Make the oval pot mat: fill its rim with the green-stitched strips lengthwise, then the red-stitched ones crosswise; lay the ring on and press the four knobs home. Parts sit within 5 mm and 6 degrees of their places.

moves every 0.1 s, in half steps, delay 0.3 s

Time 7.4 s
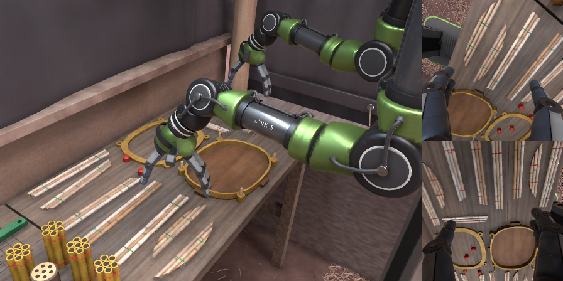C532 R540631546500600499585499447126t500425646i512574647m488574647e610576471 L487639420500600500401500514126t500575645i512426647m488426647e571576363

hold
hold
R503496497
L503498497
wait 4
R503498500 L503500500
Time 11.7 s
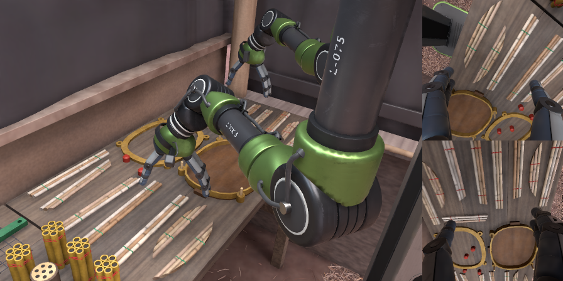C532 R540631546500600499585499447126t500425646i512574647m488574647e579575454 L487638419500600500401500514126t500575645i512426647m488426647e536576337

R508498506 L510498505 B501503500
R507498502
R506498500 L506498500
hold
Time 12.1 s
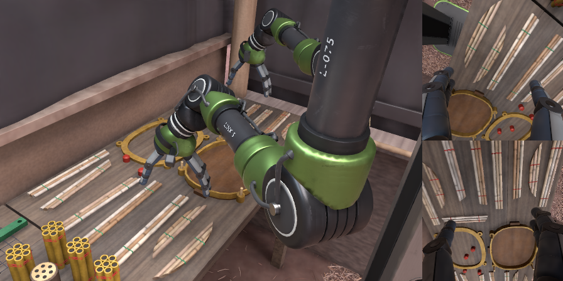C532 R540631546500600499585499447126t500425646i512574647m488574647e578574454 L487639419500600500401500514126t500575645i512426647m488426647e534576336

hold
hold
hold
hold
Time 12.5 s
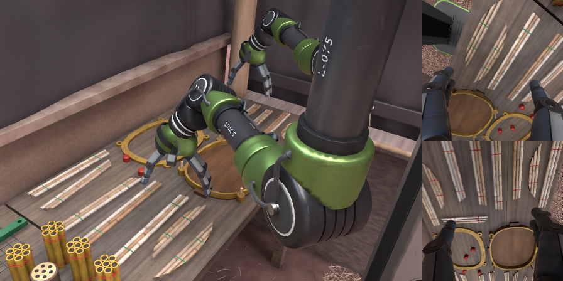C532 R541631546500600499585499447126t500425646i512574647m488574647e578574454 L488638420500600500401500514126t500575645i512426647m488426647e534576336

hold
Re500508500 Le500508500
hold
Re500520500 L500498497e500520500
R500496497e499526501 Le500526500
Re500532503 L500498497e500532500
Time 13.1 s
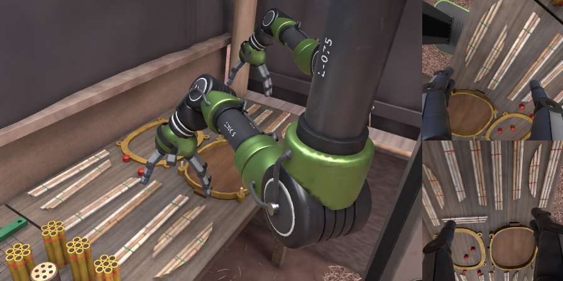C532 R541631546500600499585499447126t500425646i512574647m488574647e578575454 L488639420500600500401500514126t500575645i512426647m488426647e534577336

Re500536503 Le500536500
Re498538504 Le500540500
Re498544504 Le499544501
Re498548507 Le500548503
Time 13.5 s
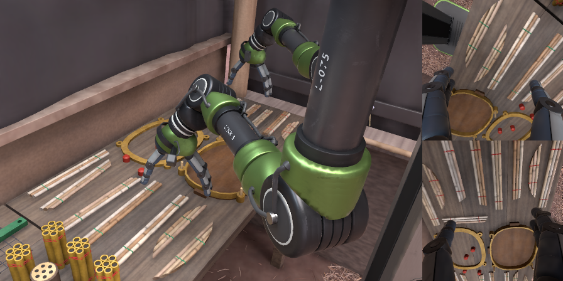C532 R541631546500600499585499447126t500425646i512574647m488574647e577579454 L488638420500600500401500514126t500575645i512426647m488426647e534581336

R501496499e497550508 Le498552504
Re498552510 Le497554506
Re497554511 Le497556508
Re497554511 Le497558508
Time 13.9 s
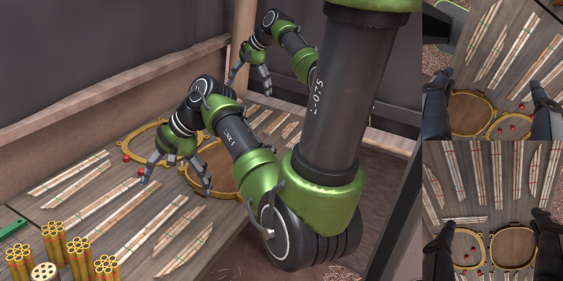C532 R541631546500600499585499447126t500425646i512574647m488574647e577586454 L488638420500600500401500515126t500575645i512426647m488426647e534588336

Re497554514 Le497558511
Re495554515 Le495558513
Re497554517 Le494558514
Re495554518 Le495558515
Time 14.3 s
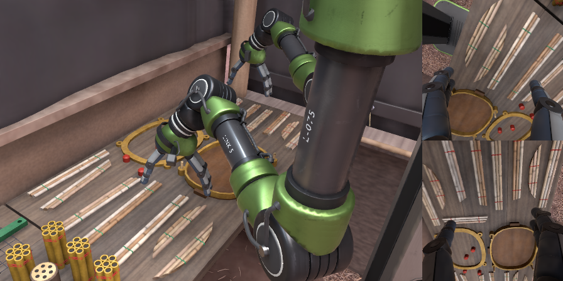C532 R541631546500600499585500447126t500425646i512574647m488574647e577595456 L488638420500600500401500515126t500575645i512426647m488426647e534597337

Re494554520 Le494558517
Re495554521 Le494558520
Re494554522 Le492558521
Re495552524 Le492558521
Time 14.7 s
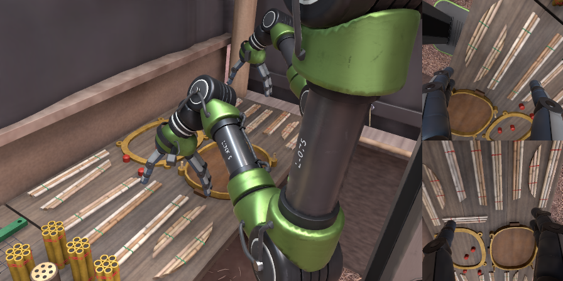C532 R541631546500600499585500447126t500425646i512574647m488574647e576603458 L488638420500600500401500514126t500575645i512426647m488426647e533606339

Re493552525 Le492556524
Re493550525 Le491556525
Re492550527 Le491556525
Re493548528 Le491556528
